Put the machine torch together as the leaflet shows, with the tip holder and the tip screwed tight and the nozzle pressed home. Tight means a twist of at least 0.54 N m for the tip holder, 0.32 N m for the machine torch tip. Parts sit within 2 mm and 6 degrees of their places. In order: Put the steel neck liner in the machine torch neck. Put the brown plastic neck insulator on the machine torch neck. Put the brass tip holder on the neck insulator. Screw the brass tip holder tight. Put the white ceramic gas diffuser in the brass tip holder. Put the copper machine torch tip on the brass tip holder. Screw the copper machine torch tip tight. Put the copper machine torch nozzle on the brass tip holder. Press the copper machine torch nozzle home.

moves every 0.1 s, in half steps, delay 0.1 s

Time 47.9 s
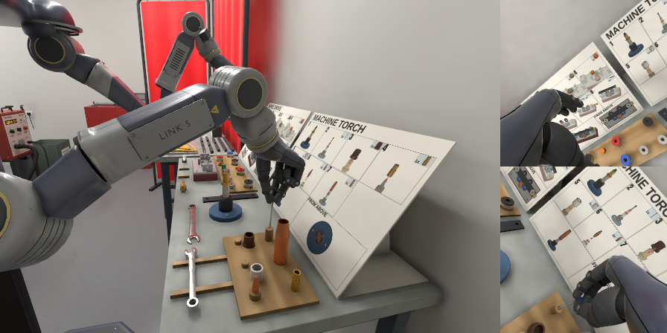C518 R512553361499600500575501566000t515540624i524554626m506550625r490542558l479541553e437534300 L483510452499600501402499478096t515512623i521394624m504394625r487393622l472396602e424526445

Rm500498499
Rt501507498i499495498r500500499
hold
Rl500500499
Rm500497499
hold
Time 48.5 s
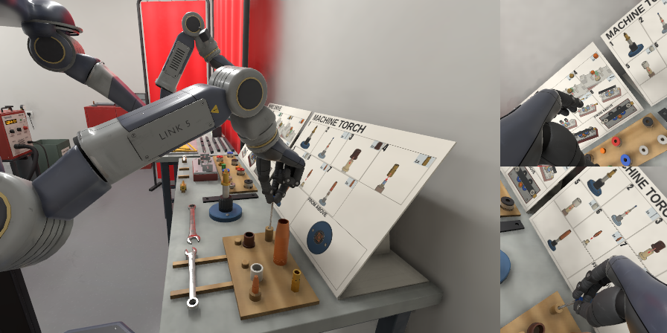C518 R512553361499600500575501566000t515540624i524554626m506550625r490542558l479541553e437534300 L483510452499600501402499478096t515512623i521394624m504394625r487393622l472396602e424526445

Rr499500499
hold
Rt501507498
Rr500501499l500501499
Rt501508497i499494498
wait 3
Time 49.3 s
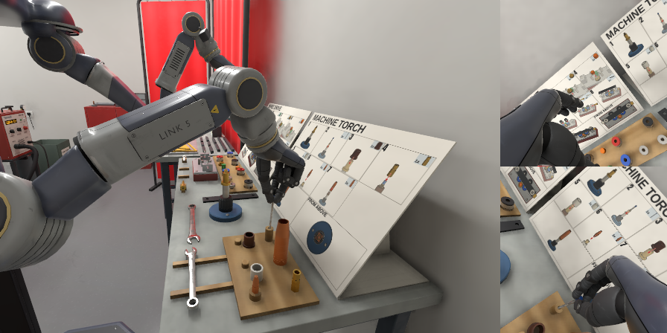C518 R512553361499600500575501566000t515541624i524553625m507548625r490543556l478542551e437534300 L483510452499600501402499478096t515512623i521394624m504394625r487393622l472396602e424526445

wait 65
R496496500
R496494500
R498490500
R498484500
R496482500
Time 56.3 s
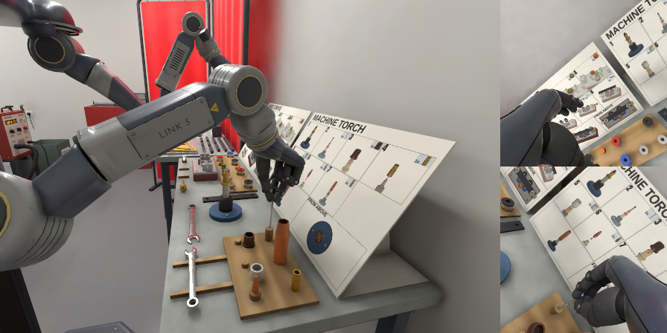C518 R512552361499600500575501566000t515541624i524553625m507548625r490543556l478542551e438534300 L483510452499600501402499478096t515512623i521394624m504394625r487393622l472396602e424526445

R496480500
R496478500
R496478500
R498478500
R498478500
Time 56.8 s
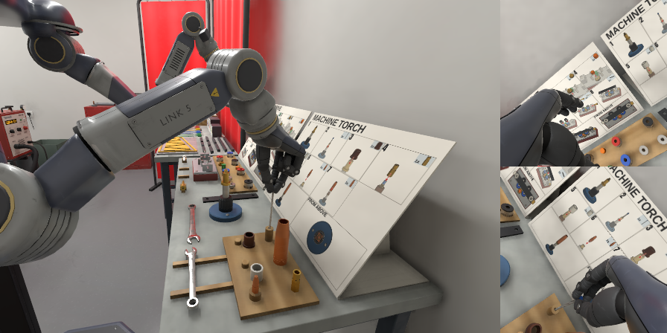C518 R512547361499600500575501566000t515541624i524553625m507548624r490543556l478542551e440532300 L483510452499600501402499478096t515512623i521394624m504394625r487393622l472396602e424526445

R498480500
R498482500
R496488498
R496492498
hold
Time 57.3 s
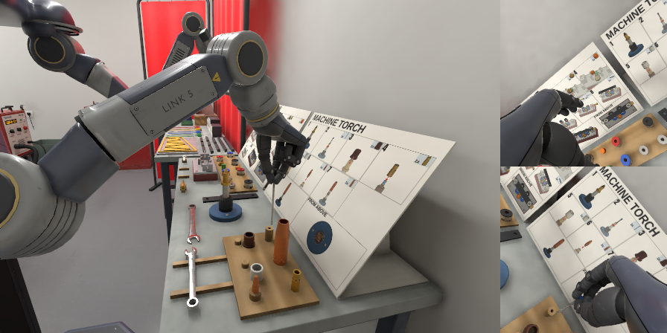C518 R512542361499600500575501566000t515542623i524553625m506548624r490543556l478542551e442530299 L483510452499600501402499478096t515512623i521394624m504394625r487393622l472396602e424526445

hold
hold
R498494500 L498494500
R498482500e502480498 L498484500e500484500
R498468500e502464498 L496468500e498468500
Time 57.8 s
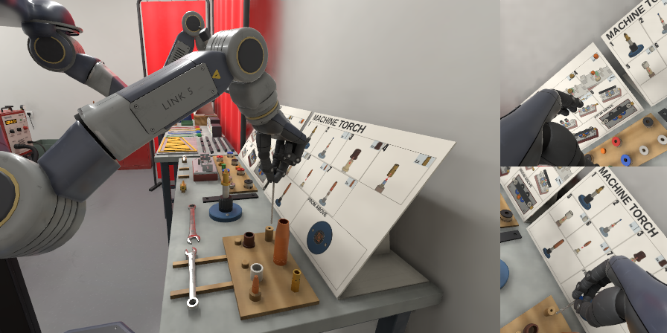C518 R512541361499600500575501566000t515542623i524553625m506548624r490543556l478542551e442529299 L483509452499600501402499478096t515512623i521394624m504394625r487393622l472396602e424526445

R498454500e502454500 L496454500e502456500
R496446500e506452501 L496446500e506450501
R496450500e504456502 L498452498e504454502
R498458500e502460502 L498458500e500460500
R498462500e500460502 L498462500e500460500
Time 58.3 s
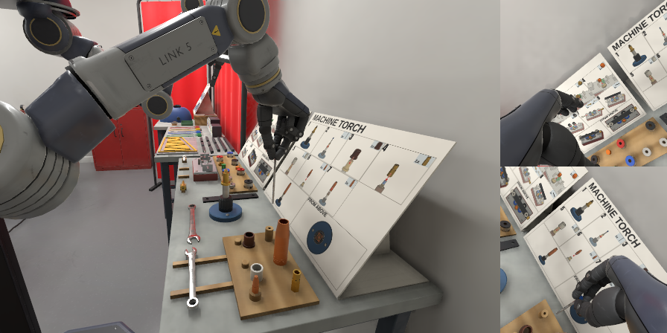C518 R512530361499600500575501566000t515542623i524553625m506548624r490543556l478542551e443518299 L483497452499600501402500478096t515512623i521394624m504394625r487393622l472396602e425515445

R498460500e502458500 L498458500e500460500
R498460500e500460500 L496460500e500462500
R498468500e498464502 L496470500e494468499
Re496478502 L496486500e494484497
Le496496498
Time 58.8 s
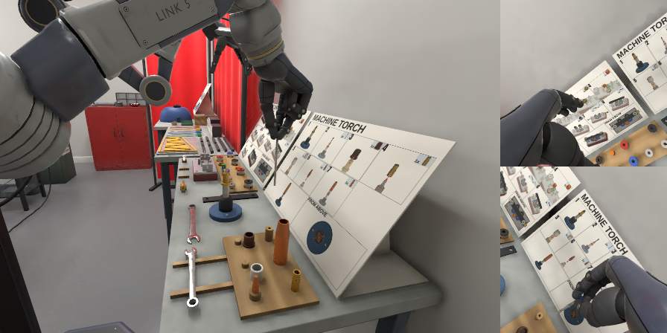C518 R512519361499600500575501566000t515542623i524553625m506548624r490543556l478542551e442507299 L483487452499600501402499478096t515512623i521394624m504394625r487393622l472396602e424504445

hold
R498496500
hold
hold
R494498501
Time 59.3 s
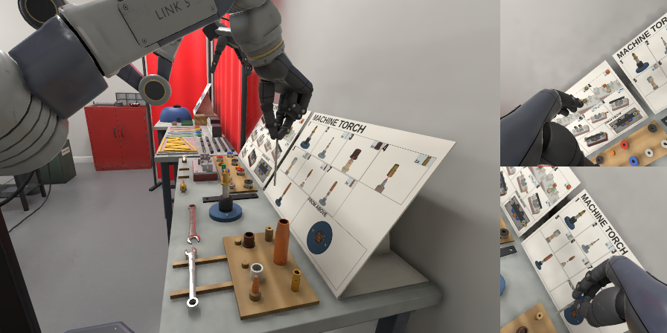C518 R512520361499600500575501566000t515542623i524553625m506548624r490543556l478542551e442507299 L483487452499600501402499478096t515512623i521394624m504394625r487393622l472396602e424504445

R491498505
R487498512502500500500
R482498516
R478498521502500500500
R475496525
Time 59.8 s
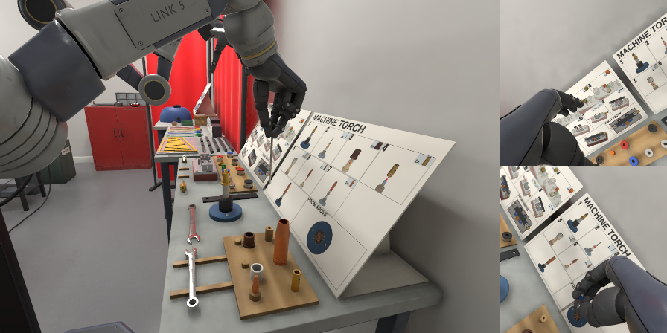C518 R509519363499600501575500566000t515542623i524553625m506548624r490543556l478542551e441508300 L483487452499600501402499478096t515512623i521394624m504394625r487393622l472396602e424504445

R471496530502500500500
R468496534504500500500
R466496536
R464496537502500500500
R462498537504500500500
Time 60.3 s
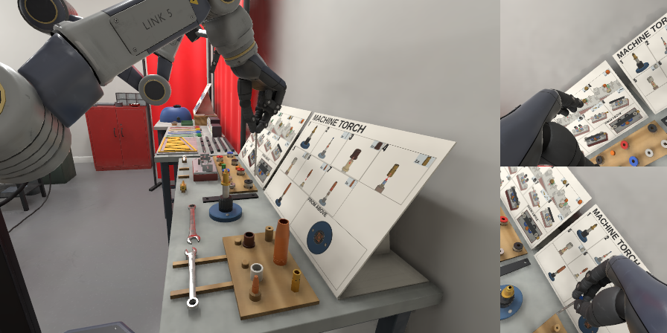C518 R501519372499600503575498566000t515542623i524553625m506548624r490543556l478542551e440510302 L483487452499600501402499478096t515512623i521394624m504394625r487393622l472396602e424504445

R462498537504500500500
R462496539504500502500
R464496538
R466498536504500500500e503502512
R468498534
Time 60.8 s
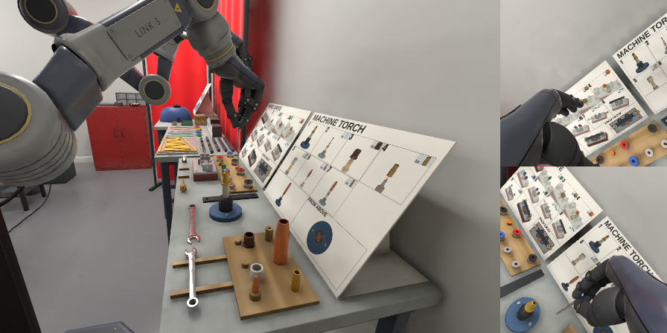C518 R492518383499600507575496566000t515542623i524553625m506548624r490543556l478542551e439513307 L483487452499600501402499478096t515512623i521394624m504394625r487393622l472396602e424504445

R471498530502500500500 L498498498
R473500525502500500500
R478506519504500500500
R484512514
R491512507
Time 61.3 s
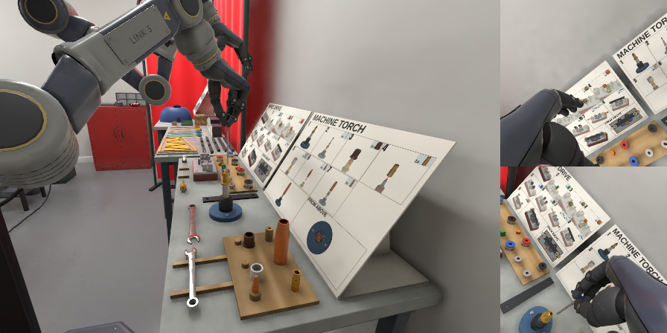C518 R485519390500600509575494566000t515542623i524553625m506548624r490543556l478542551e438515309 L483487452499600501402499478096t515512623i521394624m504394625r487393622l472396602e424504445

R496510502
hold
hold
hold
R496500498
hold
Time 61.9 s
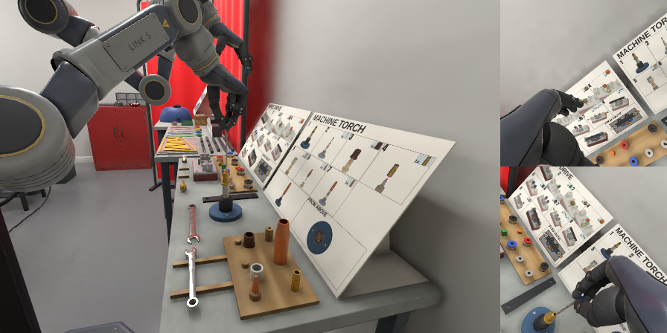C518 R485521391499600510575494566000t515542623i524553625m506548624r490543556l478542551e437516310 L483487452499600501402499478096t515512623i521394624m504394625r487393622l472396602e424504445

R496502500
R496504502
R496504502
hold
R498500500
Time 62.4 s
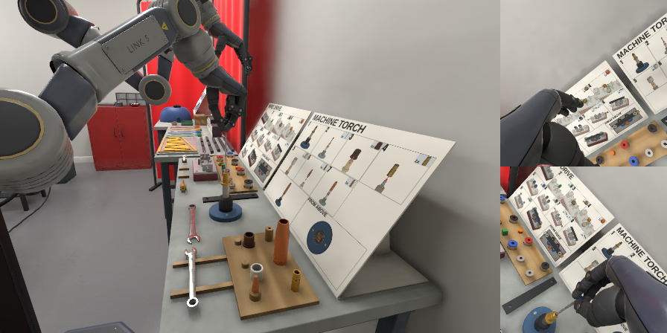C518 R484522391500600510575494566000t515542623i524553625m506548624r490543556l478542551e436517310 L483487452499600501402499478096t515512623i521394624m504394625r487393622l472396602e424504445

hold
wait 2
R498500498
R498502498
hold
R498504500
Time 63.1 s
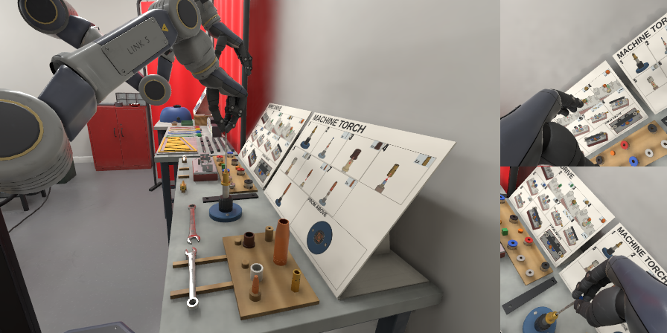C518 R484523391499600510575494566000t515542623i524553625m506548624r490543556l478542551e436517310 L483487452499600501402499478096t515512623i521394624m504394625r487393622l472396602e424504445

R498504500
R498504498
R498504498
hold
R496504500
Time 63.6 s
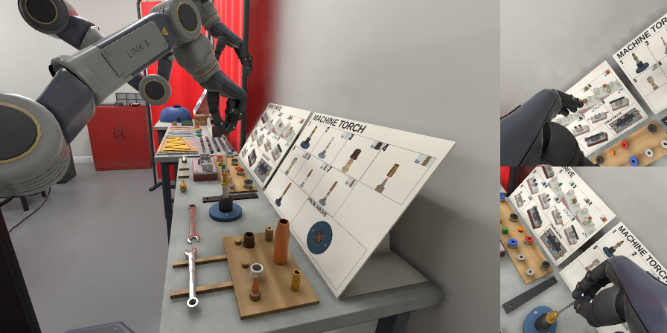C518 R484524391499600510575494566000t515542623i524553625m506548624r490543556l478542551e435517310 L483487452499600501402499478096t515512623i521394624m504394625r487393622l472396602e424504445

R496508500
R498510498
R498510498
R498510500
R498510500
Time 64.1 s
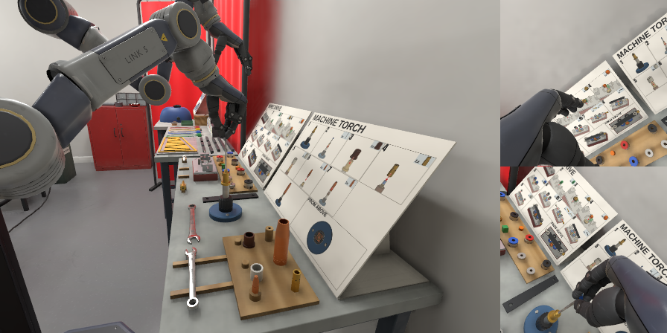C518 R484527391500600510575494566000t515542623i524553625m506548624r490543556l478542551e433519310 L483487452499600501402499478096t515512623i521394624m504394625r487393622l472396602e424504445

R498510498
R498510498
R498510498
R498510498
R498510498
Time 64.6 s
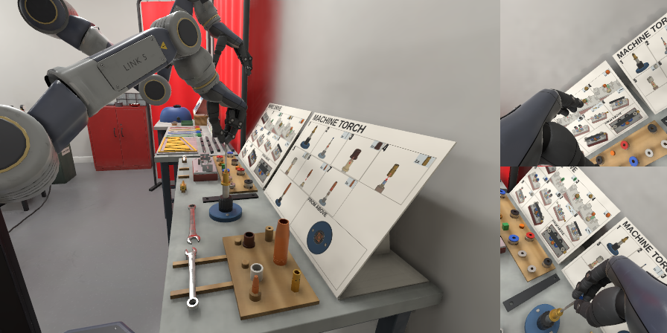C518 R484530391499600510575494566000t516542623i524553625m506548624r490543556l478542551e431520310 L483487452499600501402499478096t515512623i521394624m504394625r487393622l472396602e424504445

R498510500
R498510500
R498510500
R498510500
R498510500
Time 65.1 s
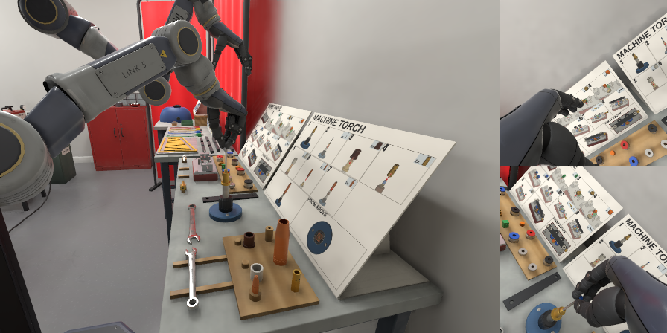C518 R484533391499600510575494566000t515542623i524553625m506548624r490543556l478542551e429521310 L483487452499600501402499478096t515512623i521394624m504394625r487393622l472396602e424504445

R498510498
R498510498
R498510498
R496512498
R496512500
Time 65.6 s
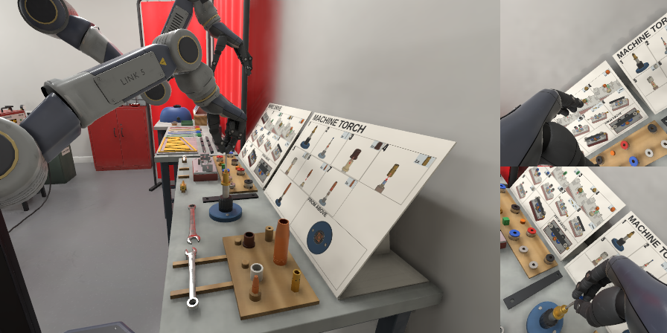C518 R484536391500600510575494566000t515542623i524553625m506548624r490543556l478542551e427523310 L483487452499600501402499478096t515512623i521394624m504394625r487393622l472396602e424504445

R498510500
R498508500
R498508500e499498494
R498510500
R498512500
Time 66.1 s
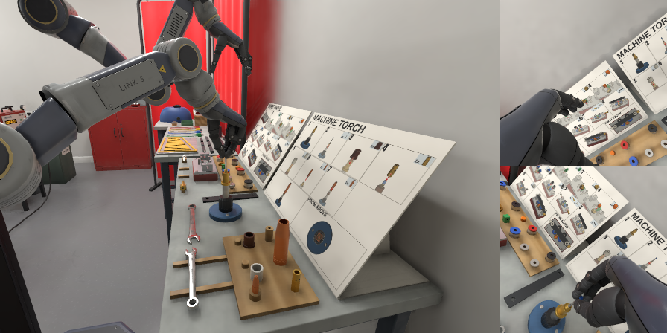C518 R484539391500600510575494566000t515542623i524553625m506548624r490543556l478542551e426523309 L483487452499600501402499478096t515512623i521394624m504394625r487393622l472396602e424504445

R498510500
R496510500
R496510500
R498512500
R498512500
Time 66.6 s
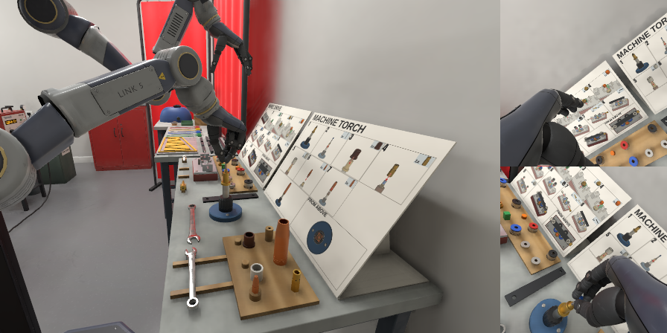C518 R484542391499600510575494566000t515542623i524553625m506548624r490543556l478542551e424524309 L483487452499600501402499478096t515512623i521394624m504394625r487393622l472396602e424504445

R498510500
R496510500
R498510500
R498510500
R498506500
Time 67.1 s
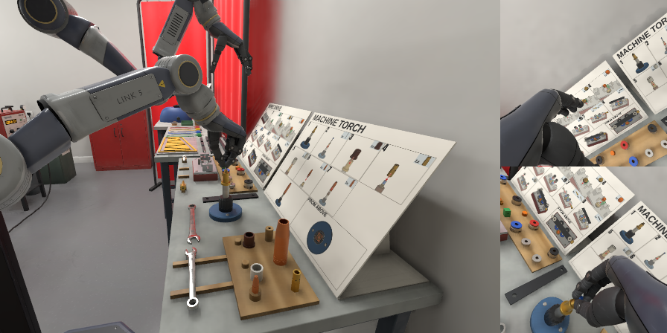C518 R484545391499600510575494566000t515542623i524553625m506548624r490543556l478542551e422525310 L483487452499600501402499478096t515512623i521394624m504394625r487393622l472396602e424504445

hold
R496500500
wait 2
R498500500
hold
R498502500
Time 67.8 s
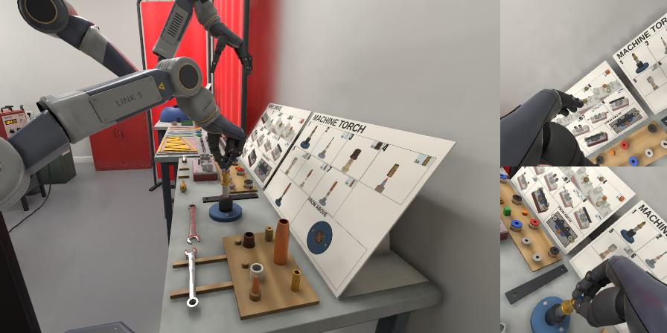C518 R484546391500600510575494566000t515542623i524553625m506547624r490543556l478542551e421525310 L483487452499600501402499478096t515512623i521394624m504394625r487393622l472396602e424504445

hold
R498502500
R498502500
hold
R498502498
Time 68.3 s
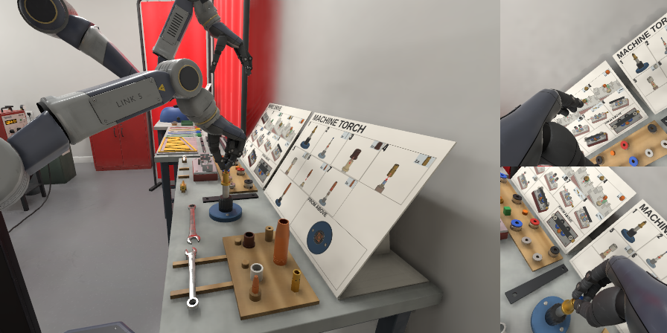C518 R484547391499600510575494566000t515542623i524553625m506547624r490543556l478542551e421526310 L483487452499600501402499478096t515512623i521394624m504394625r487393622l472396602e424504445

hold
hold
R498500498
R498502498
hold
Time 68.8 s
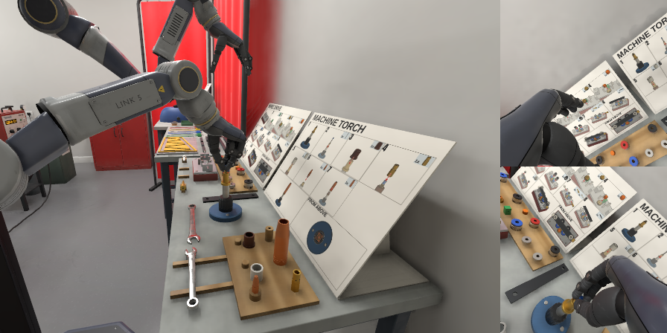C518 R484547391500600510575494566000t516542623i524553625m506548624r490543556l478542551e421526310 L483487452499600501402499478096t515512623i521394624m504394625r487393622l472396602e424504445

R498502498t500504499i499496499m499500500
R498504500r500500501l501499501
R498504500t500505498m500499499
R498502500t500506498i499497499
R498502500r500500499l500501500
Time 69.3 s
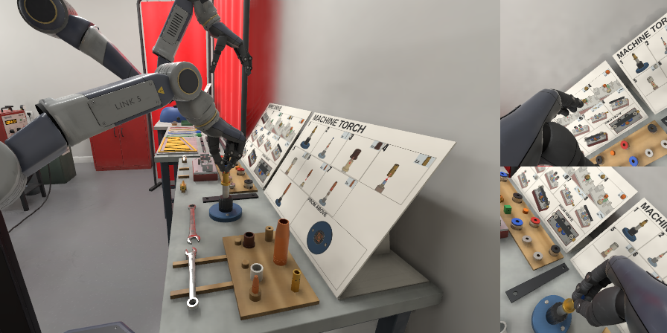C518 R484548391499600510575494566000t516542623i524550625m506548624r490543557l478541552e420526310 L483487452499600501402499478096t515512623i521394624m504394625r487393622l472396602e424504445

R498502500i499498499l500501499
R498498500
hold
hold
hold
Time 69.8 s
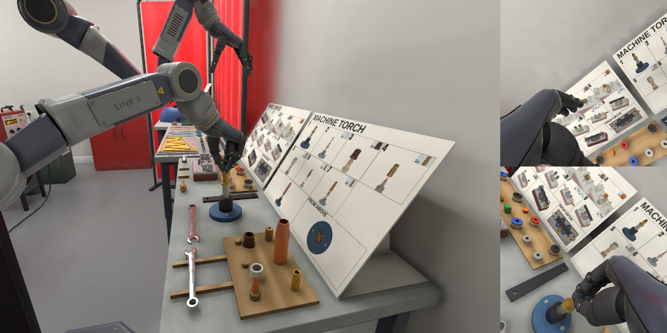C518 R484548391499600509575494566000t516543623i524550624m506548624r490543556l478542551e420526310 L483487452499600501402499478096t515512623i521394624m504394625r487393622l472396602e424504445

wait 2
Rt500503499i499500500m500500499l500500501
Rt499494500i501507501m500508501r500500503
Rt499485501i501515501m501515501r500497505l501499504
Rt499482501m500516501r500498505l501498505
Ri501515500m500519502
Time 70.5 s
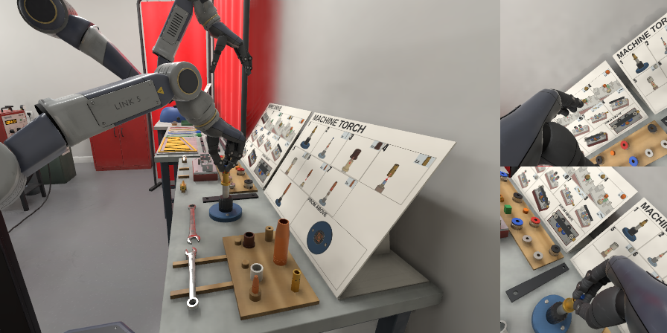C518 R484548391499600510575494566002t516538623i524556625m506553623r490542559l478542553e420526310 L483487452499600501402499478096t515512623i521394624m504394625r487393622l472396602e424504445

R498500500i499508500m500510501r500500502
Ri499503500m500504501r500500502l500500502
Rm500499500r500500502
R498496498t500498500i500501500m500501500r500500502l500500502
R498492498498500500500r500500502
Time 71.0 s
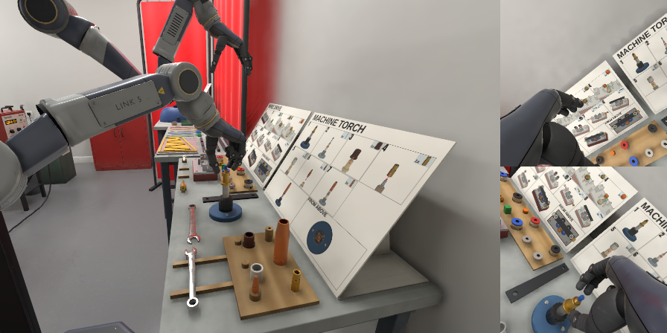C518 R484548391499600510575494566030t515524624i524569625m506570625r490540564l478540558e420526310 L483487452499600501402499478096t515512623i521394624m504394625r487393622l472396602e424504445

R498486500496500500500t500497500i500504500m500503500r500500502
R498480500492500499500l500499501
R498476500492500499500t500496500i500504500m500504500
R498474502492500501500m500503500l501499501
R498476502492498501500t500495500i500504500m500504500
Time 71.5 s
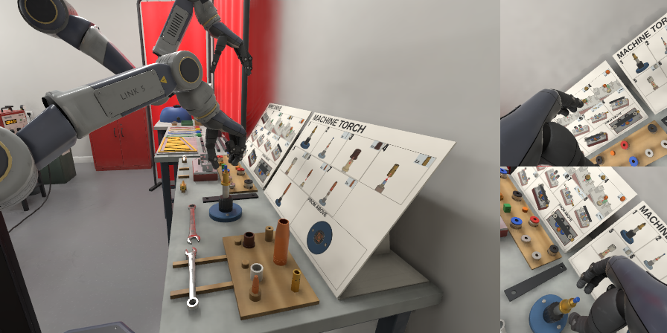C518 R484544391500600505575497566037t515521624i524574625m506573625r490540566l478539559e425524310 L483487452499600501402499478096t515512623i521394624m504394625r487393622l472396602e424504445

R498482500494498499500
R498490500496500500500
hold
hold
hold
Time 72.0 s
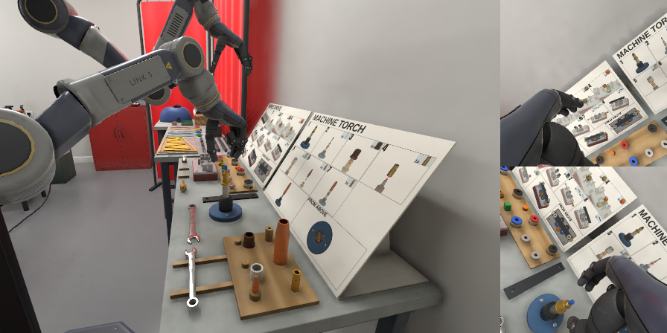C518 R484540391499600500575501567046t515516624i524577625m506577625r490540566l479539560e430521311 L483487452499600501402499478096t515512623i521394624m504394625r487393622l472396602e424504445

hold
hold
R498500498
hold
R498500498
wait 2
R499498494500498498500t500501500i500499500
R503500488500496498500t500502500m500499500
R506500479500494500500t500501500
